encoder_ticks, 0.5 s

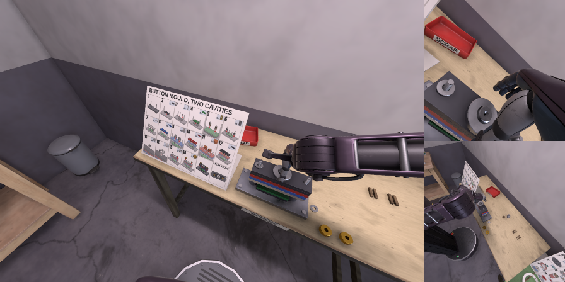R joints 118 29 -124 127 -122 66 -72, 459 -50 164, 0 0 -100, 100 -1 0, 78, tips 13 -5 105, 17 84 106, 3 86 105, -10 84 102, -23 84 88. Torso joints 677. Base. Camera 124 33 559, 63 30 -72, 43 -90 0
3387,2379,642,3494,662,2803,1226,78,13,-5,105,17,84,106,3,86,105,-10,84,102,-23,84,88,677,0,0,2048

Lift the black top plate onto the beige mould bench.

3324,2372,620,3488,581,2807,1265,71,13,-2,105,18,83,106,3,83,105,-10,84,102,-23,84,88,677,0,0,2048
